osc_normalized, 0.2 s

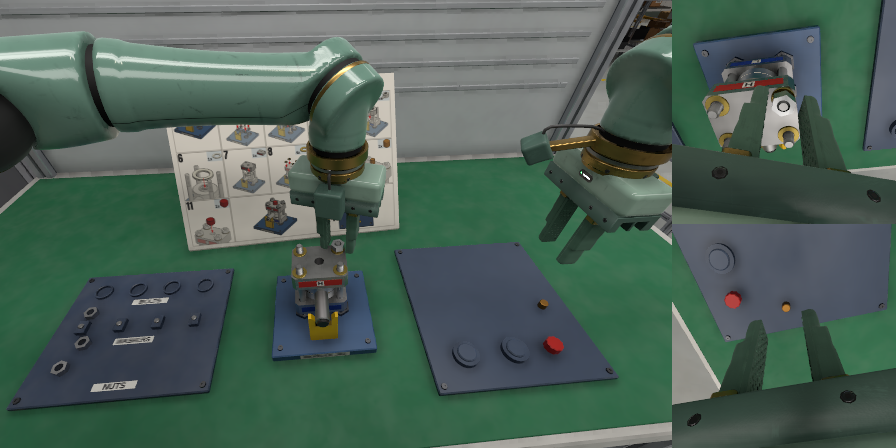R 469 -295 142, 0 0 -100, 100 8 0, 30. L 499 -4 117, -1 -1 -100, -27 -96 1, 26. Base. Camera 184 0 431, 75 0 -67, 0 -100 0

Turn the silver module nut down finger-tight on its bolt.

[0.000, 0.000, 0.000, 0.000, 0.000, 0.000, 0.46, -0.002, 0.000, -0.003, 0.000, 0.000, 0.000, 0.61, 0.000, 0.000, 0.000]
